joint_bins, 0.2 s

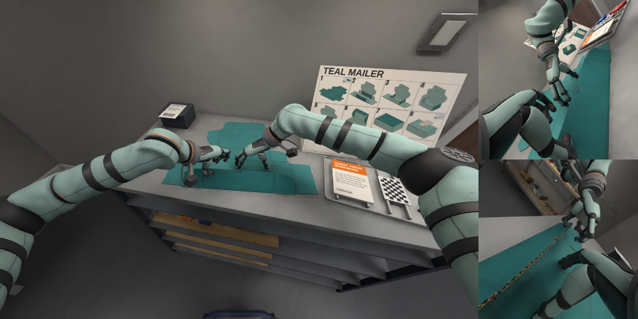R joints 91 46 -71 78 131 -70 -25, 579 -46 855, -2 -1 -100, 4 100 -1, 81, tips 13 -10 103, 18 89 104, 3 89 105. L joints 68 54 -47 115 75 -67 46, 547 63 887, 15 -15 -98, -69 69 -21, 29, tips 14 -10 91, 13 -68 91, 5 -37 62. Torso joints 155. Base. Head 0 31. Camera 210 0 1267, 70 0 -71, 0 -100 0

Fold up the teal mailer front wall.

128 128 128 128 128 128 128 255 128 128 128 128 128 128 128 129 128 132 125 125 121 134 124 126 86 128 128 128 128 128 128 128 128 128 128 128 128 128 128 128
